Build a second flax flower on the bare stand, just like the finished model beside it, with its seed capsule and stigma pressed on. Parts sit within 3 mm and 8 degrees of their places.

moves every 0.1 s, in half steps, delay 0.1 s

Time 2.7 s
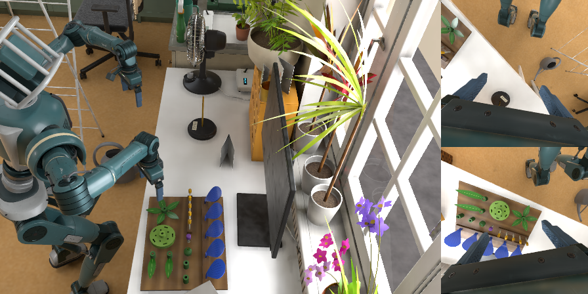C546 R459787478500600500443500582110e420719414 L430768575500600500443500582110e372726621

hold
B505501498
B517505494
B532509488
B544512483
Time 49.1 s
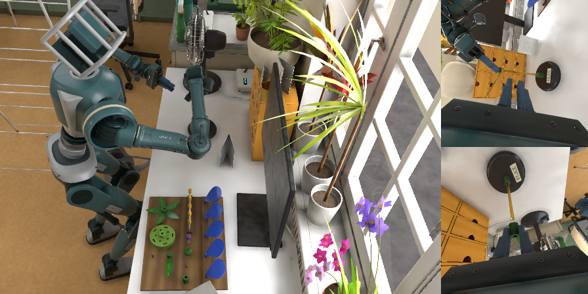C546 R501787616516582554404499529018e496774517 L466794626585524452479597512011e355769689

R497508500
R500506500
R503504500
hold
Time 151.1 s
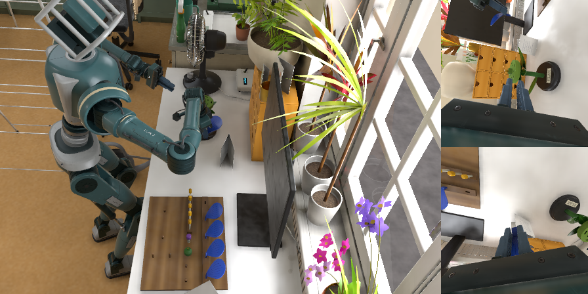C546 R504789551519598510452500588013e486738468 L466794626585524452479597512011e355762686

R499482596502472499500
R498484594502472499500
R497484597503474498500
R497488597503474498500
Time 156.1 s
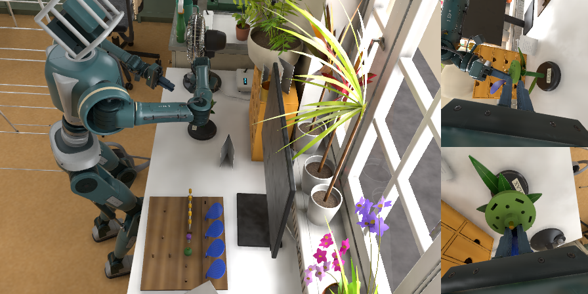C546 R503799621509597524407499538013e496745532 L466794626585524452479597512011e355762686

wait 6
R500502500
hold
R500502500
R500502500
hold
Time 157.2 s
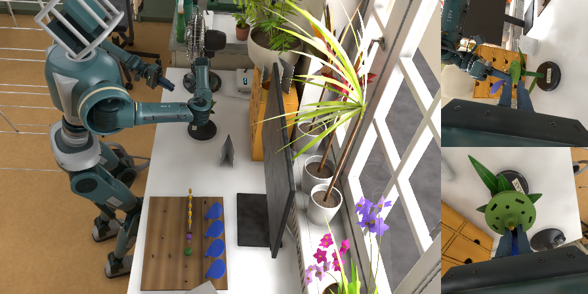C546 R503800621509597524407499538013e496746532 L466794626585524452479597512011e355762686

hold
hold
hold
R500502500
R500504500
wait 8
R500506500
hold
R500508500
hold
hold
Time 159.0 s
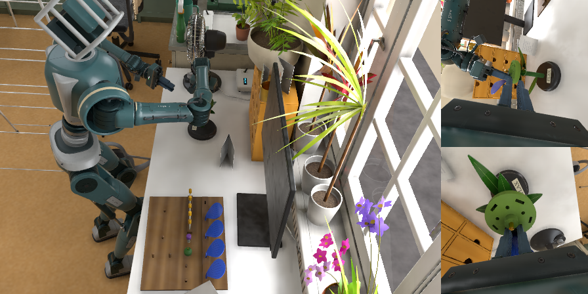C546 R503800621509596525407499538013e496746532 L466794626585524452479597512011e355762686

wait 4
R500504500
R502502499
hold
hold
R500502500499500498514
R500502500499500498511
R500500500500500500500
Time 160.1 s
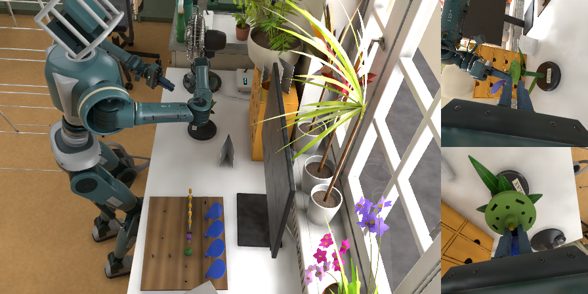C546 R503800621509597524407500538015e496746532 L466794626585524452479597512011e355762686

hold
hold
hold
R500496497
R499488496
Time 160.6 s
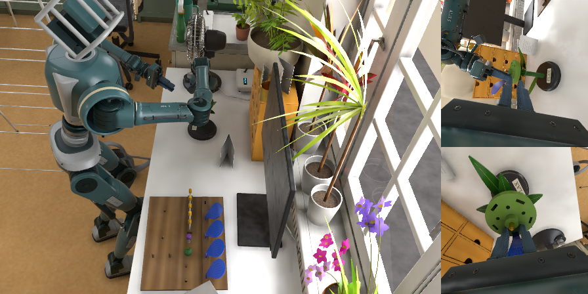C546 R503800621509597524407500538024e496746532 L466794626585524452479597512011e355762686

R498476494
R497466490
R494454482500502500500
R490448473500504500500
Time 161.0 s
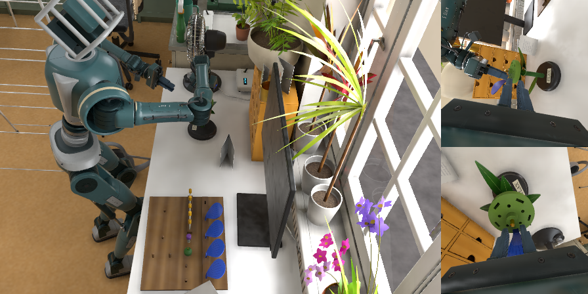C546 R503795620509597524407500538024e497743530 L466794626585524452479597512011e355762686

R488458454498510501500
R488470437497518502500
R492482419496524501500
R492488406496526501500
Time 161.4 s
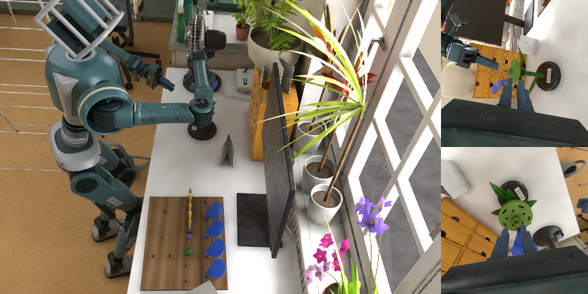C546 R500786610511597523411499545024e499739522 L466794626585524452479597512011e355762686

R489494401497526502500
R487498402497528502500
R493510403497530502500
R499520406497530502500
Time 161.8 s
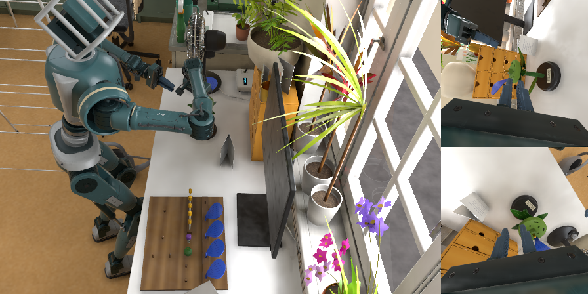C546 R498784592514597519420500560024e499737504 L466794626584524452479597512011e355762686

R504526405497530502500
R504528402497530502500
R506528401498530504500
R507528405498528504500
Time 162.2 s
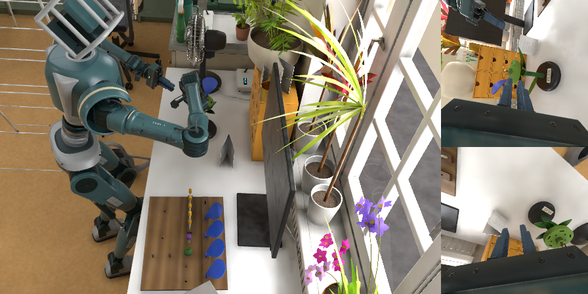C546 R498789568517598513438500579024e494739485 L466794626584524452479597512011e355762686

R507528405497528502500e456496418
R505528404498530501500
R505528406498530501500
R505530409498530504500
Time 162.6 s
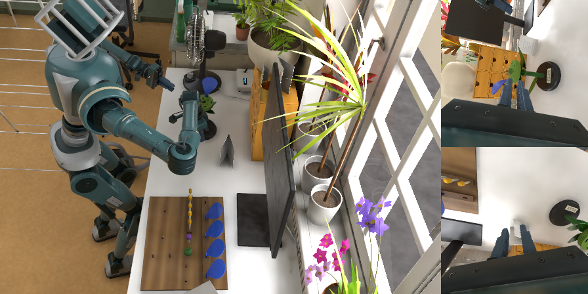C546 R500795546517598509457500590024e484739467 L466794626585524452479597512011e355762686

R504528412500528503500
R501530412498526501500
R500532410498522501500
R503534408498518501500
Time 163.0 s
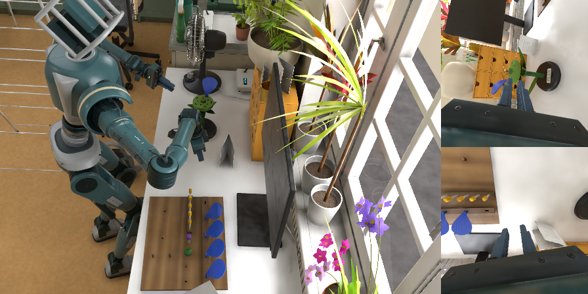C546 R500801526517598504478500597024e471738452 L466794626584524452479597512011e355762686

R502536409500514500500
R501538412500510500500
R504538415500508500500
R508538417500508500500
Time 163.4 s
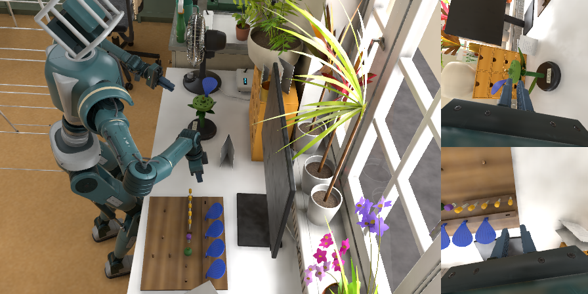C546 R500810506517599502489500599024e456734443 L466794626585524452479597512011e355762686

R509538418500508500500
R508540424500508500500
R507548440500506500500
R507552462500504500500
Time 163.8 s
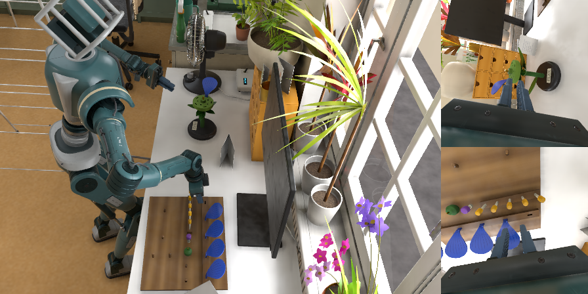C546 R502818488517599501495499600024e447730439 L466794626585524452479597512011e355762686

R506548481
R505540494
R506526501
R503516500
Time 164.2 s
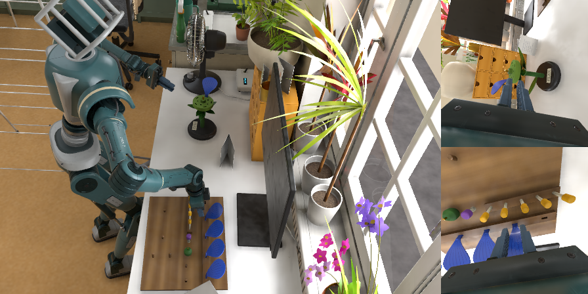C546 R504829483517599501497499600024e450731440 L466794626585524452479597512011e355762686

hold
R502502499
hold
hold
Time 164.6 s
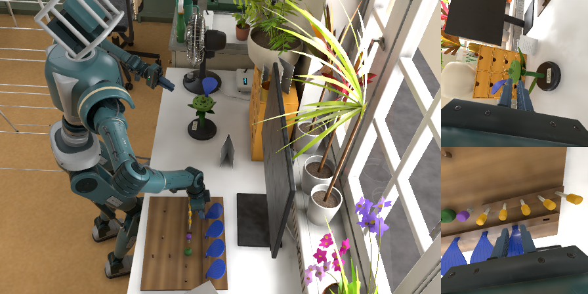C546 R504831483517599501496499600024e451732441 L466794626585524452479597512011e355762686

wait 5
R500502500
R500506500
R501514502
R503520500
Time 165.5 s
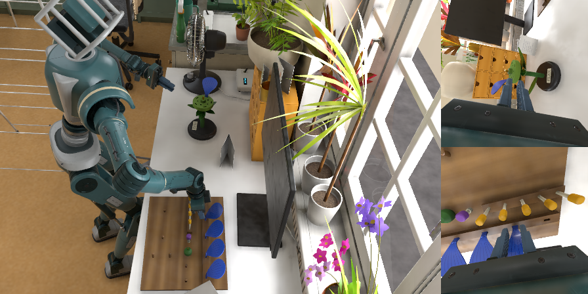C546 R504831483517599501497499600024e452732441 L466794626585524452479597512011e355762686

R506522501
R504520499
R503516500
R501510502
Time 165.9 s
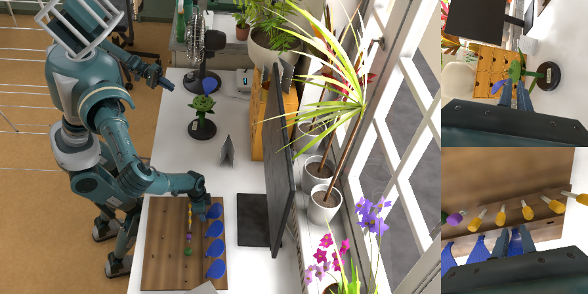C546 R505836483517599501496499600024e454734442 L466794626585524452479597512011e355762686

hold
hold
R502500499
hold
R500500500500500500493
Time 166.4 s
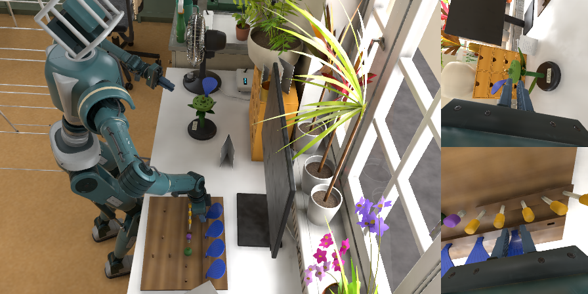C546 R505837483517599501496499600024e455735442 L466794626585524452479597512011e355762686

hold
R500500500500500500493
R500500500500500500493
hold
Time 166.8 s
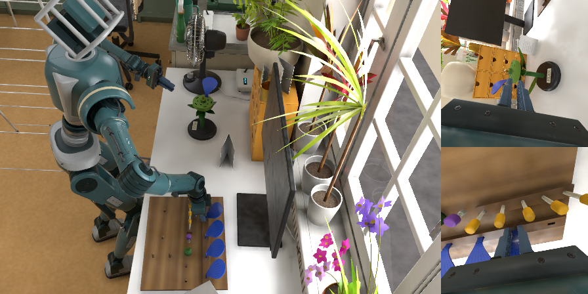C546 R505837483517599501496499600015e455735442 L466794626585524452479597512011e355762686

R501500502500500500495
hold
R501500502500500500495
R501500502500500500504
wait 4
R502498499
R502496499
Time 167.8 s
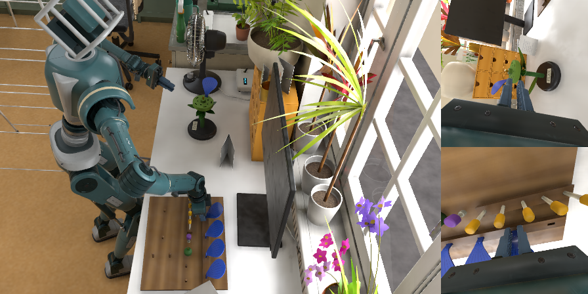C546 R505837483516599501497500600013e455735443 L466794626585524452479597512011e355762686

R502492499
R502490499
R502486499
R502486499
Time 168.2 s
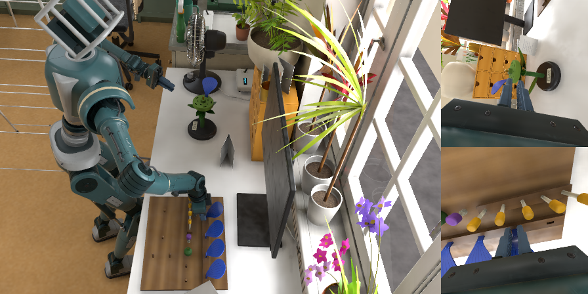C546 R505836483516599501496499600013e455734442 L466794626585524452479597512011e355762686

R502486499
R500486500
R498488501
R498492501
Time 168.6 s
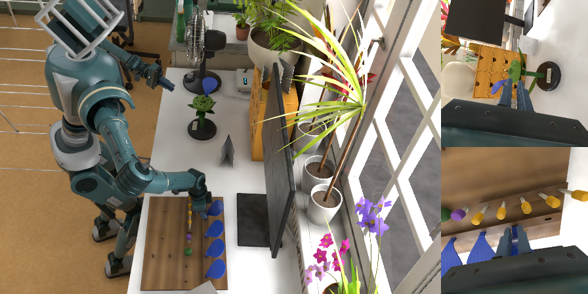C546 R506833483517599501496500600013e453733441 L466794626585524452479597512011e355762686

R500494500
hold
hold
hold
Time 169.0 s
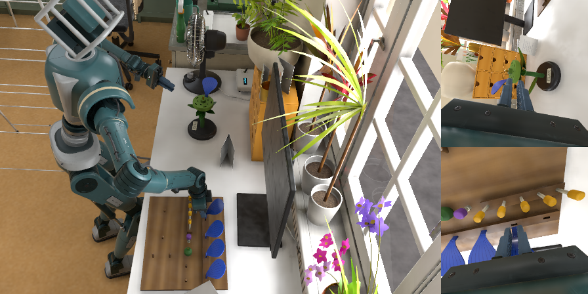C546 R505831483517599501497500600013e453733441 L466794626585524452479597512011e355762686

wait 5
R500494500
R500486500
R500474500
R500464503
R498454511e478496491
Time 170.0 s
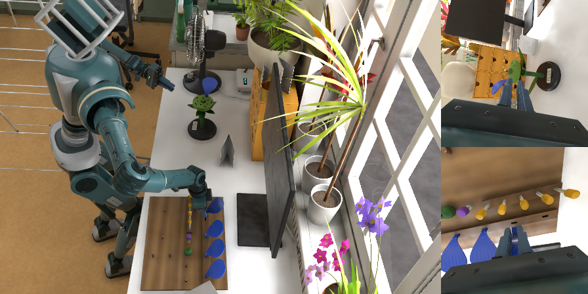C546 R506828483517599501496500600013e451732441 L466794626585524452479597512011e355762686

R498446521
R497448540499500498500
R498452561
R496454578500502497500
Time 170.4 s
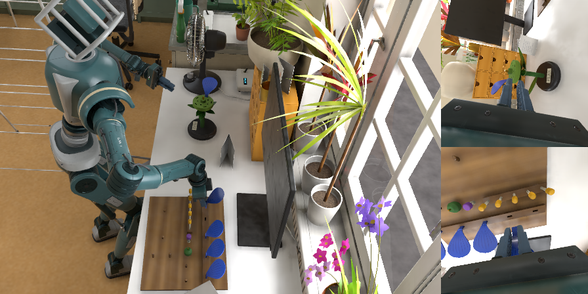C546 R505817488517598501497500600013e448731439 L466794626585524452479597512011e355762686

R496454585
R496454588500502497500
R495454591e562516533
R496458588
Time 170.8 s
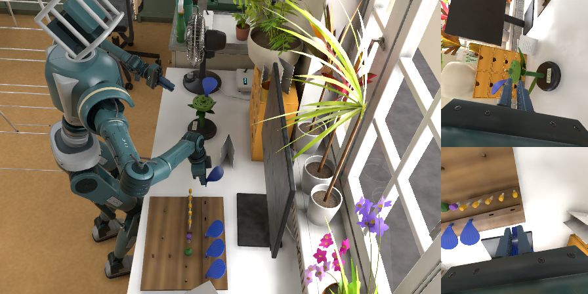C546 R504807506519598501498500600013e457735443 L466794626585524452479597512011e355762686

R496462588499502498500e572514549
R499468588500502497500
R501474592500502497500e576510568
R505476594
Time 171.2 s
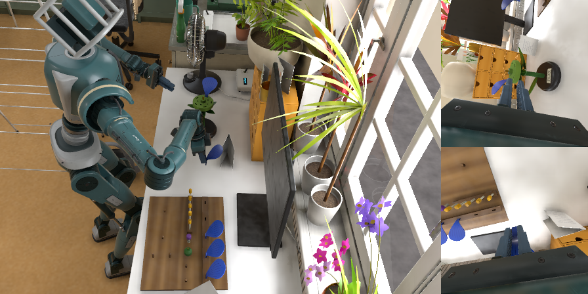C546 R504798526521598500499500600013e472738454 L466794626585524452479597512011e355761685

R507474597500502497500
R504478599502504499500
R503482598502504499500
R504484599500502497500e550498600
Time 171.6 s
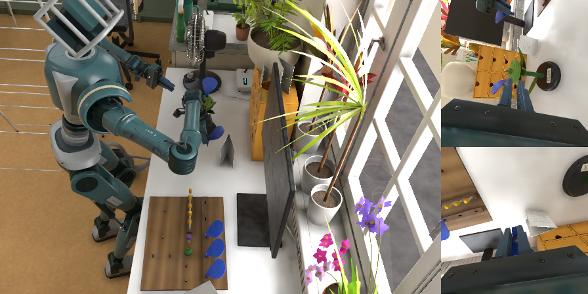C546 R505793547522598500501500600013e488740472 L466794626585524452479597512011e355762685

R505482601500502497500
R505478596
R505476596502502499500
R503478595500504497500
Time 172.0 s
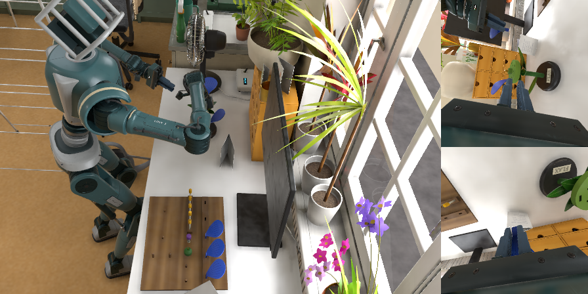C546 R506789568523597499503500600013e497739494 L466794626585524452479597512011e355762686

R505480596
R503486595500502497500
R504492592
R504498589502502499500
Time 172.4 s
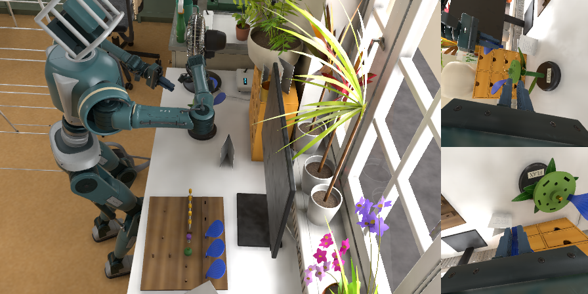C546 R507785589524597498506501600013e499738516 L466794626585524452479597512011e355762686

R503502588503502498500
R502508576
R503514560
R502524536502500499500
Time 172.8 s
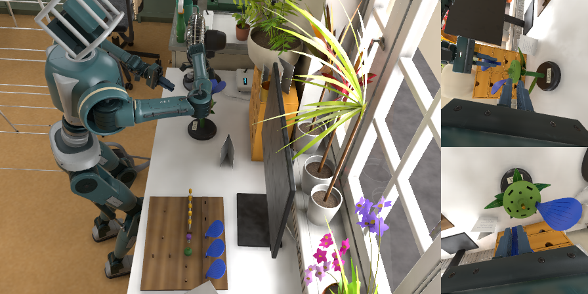C546 R507785608525597498507500600013e496737534 L466794626585524452479597512011e355762686

R502530516
R499528506
R498520501500500500500
hold
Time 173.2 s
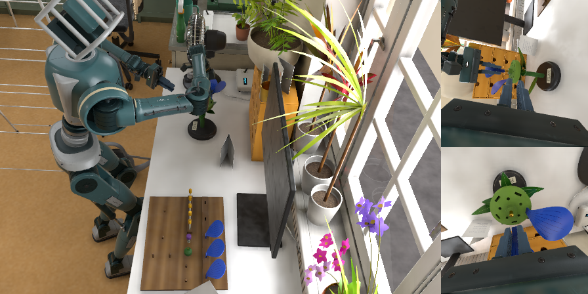C546 R507791613525597499507499600013e495740539 L466794626585524452479597512011e355762686

R500502500
hold
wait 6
R500502500500502500500
R500506503
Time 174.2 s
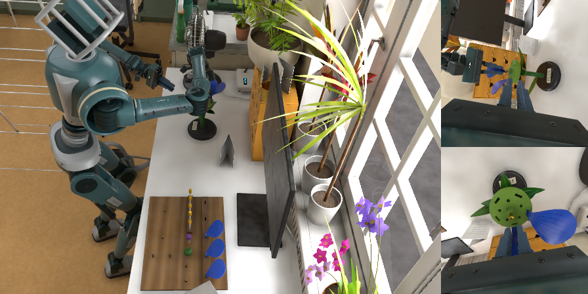C546 R507792613525597499507499600013e494740539 L466794626585524452479597512011e355762686

R500508503500502500500
R501510502
R501510502
R500508500
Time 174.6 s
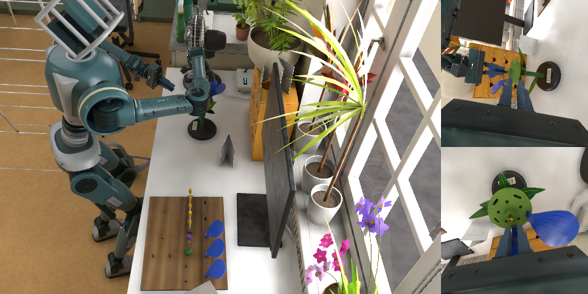C546 R507794614525597498509499600013e494741540 L466794626585524452479597512011e355762686

hold
R500502500
R500504500
R500504500
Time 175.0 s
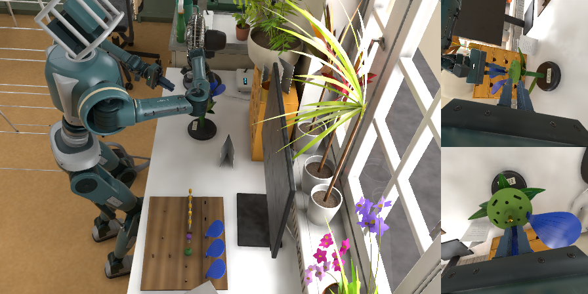C546 R507795614525597498509499600013e494741540 L466794626585524452479597512011e355762686

R502504499
hold
R502502499
R502502499
R502504499
hold
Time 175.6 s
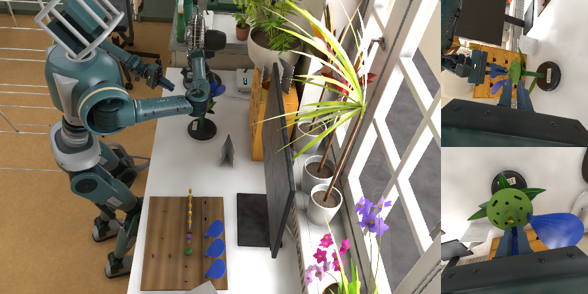C546 R507796614525597499509499600013e494742540 L466794626585524452479597512011e355762686

R502506499
R503508500
R503506500
R500508500
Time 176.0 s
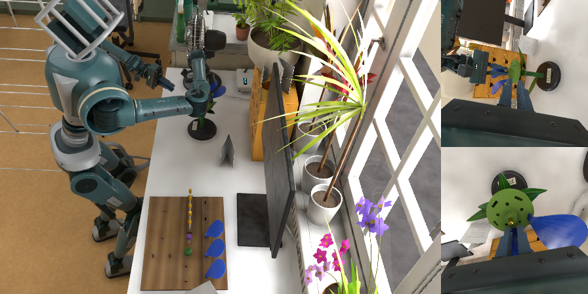C546 R508797613525597498509499600013e494742540 L466794626585524452479597512011e355762686

R500510500
R500508500
R501506502
R501508502
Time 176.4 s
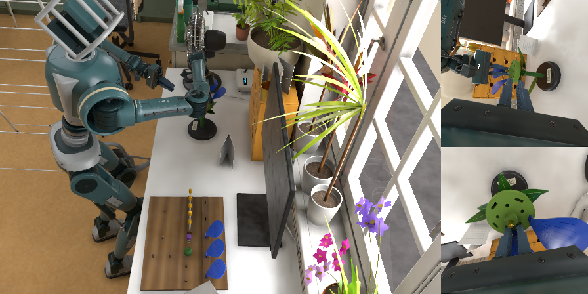C546 R507798613525597498509499600013e494743540 L466794626585524452479597512011e355762686

R500508500
R502508499
R500500500
hold
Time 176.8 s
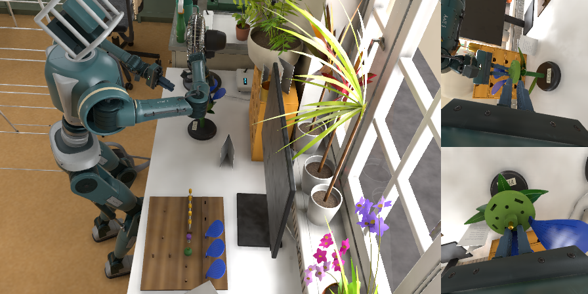C546 R507799614525597499509499600013e494744540 L466794626585524452479597512011e355762686

hold
hold
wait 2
R502500499500500500515
R502500499500500500511
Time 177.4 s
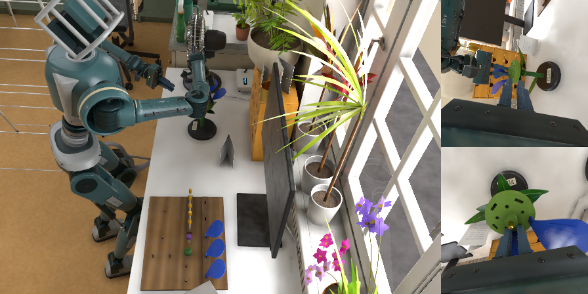C546 R507799614525597498509499600013e494744540 L466794626585524452479597512011e355762686

hold
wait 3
R498494501
R496488501
R494478502
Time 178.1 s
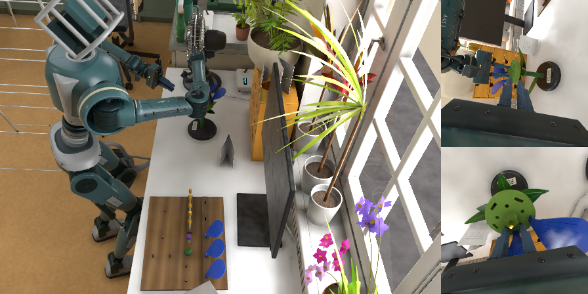C546 R508799613525597498509499600024e494743540 L466794626585524452479597512011e355762686

R493466500
R489454496
R486450485
R487458460498500501500
